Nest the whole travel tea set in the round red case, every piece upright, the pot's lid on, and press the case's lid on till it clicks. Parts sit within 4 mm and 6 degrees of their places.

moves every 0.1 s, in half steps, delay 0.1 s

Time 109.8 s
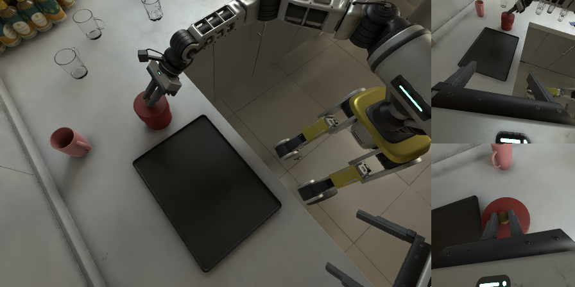C569 R445647340438568462448500585023e538609402 L559607241436555554568507573110e641631201

R499520502
R499526502
R499530502
R499536502
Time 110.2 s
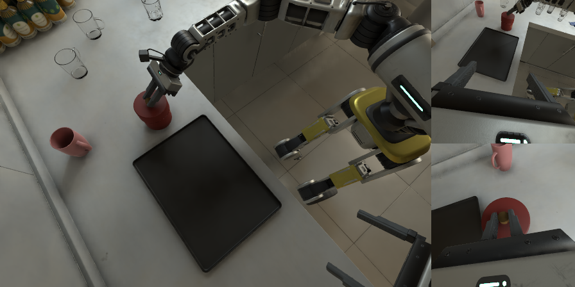C569 R445647340437567461448500585023e539609403 L560607241436555554568507573110e641631201

R499538502
R499544502
R496504500501500498500
R496502500501500498500
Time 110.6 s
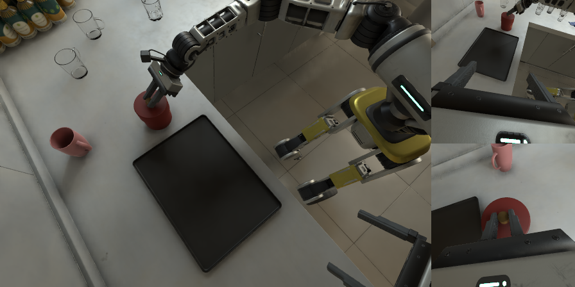C569 R445648340436566461448500585024e539610403 L560607241436555554568507573110e641631201

hold
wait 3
R498498499
R498496499
R497494501
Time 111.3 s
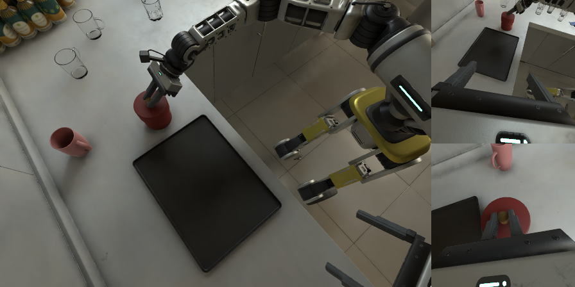C569 R445647340436566461448500585023e539610403 L559607241436555554568507573110e641631201

hold
hold
R498494499499500502525
hold
